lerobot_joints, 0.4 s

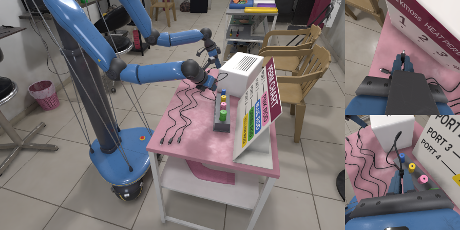R joints -9 24 76 37 -73 117, 643 4 939, 32 64 -70, 92 -38 7, 11. L joints 22 18 79 4 -71 -9, 604 408 856, 41 10 -91, 22 -98 0, 11. Torso joints 731. Base. Camera 784 -852 1478, -30 71 -64, 94 35 -5
{"right_j1.pos": -9.0, "right_j2.pos": 23.7, "right_j3.pos": 76.2, "right_j4.pos": 37.1, "right_j5.pos": -73.4, "right_j6.pos": 117.3, "right_grip.pos": 12, "left_j1.pos": 21.6, "left_j2.pos": 17.6, "left_j3.pos": 78.7, "left_j4.pos": 3.8, "left_j5.pos": -71.5, "left_j6.pos": -9.5, "left_grip.pos": 12, "t1.pos": 731.1, "forward.pos": 0.0, "left.pos": 0.0, "turn_left.pos": 0.0}

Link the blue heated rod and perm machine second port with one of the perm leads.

{"right_j1.pos": -11.5, "right_j2.pos": 24.4, "right_j3.pos": 70.8, "right_j4.pos": 46.2, "right_j5.pos": -62.6, "right_j6.pos": 116.4, "right_grip.pos": 0, "left_j1.pos": 22.9, "left_j2.pos": 19.6, "left_j3.pos": 74.9, "left_j4.pos": 10.0, "left_j5.pos": -71.7, "left_j6.pos": -23.8, "left_grip.pos": 0, "t1.pos": 731.1, "forward.pos": 0.1, "left.pos": -0.2, "turn_left.pos": 0.0}
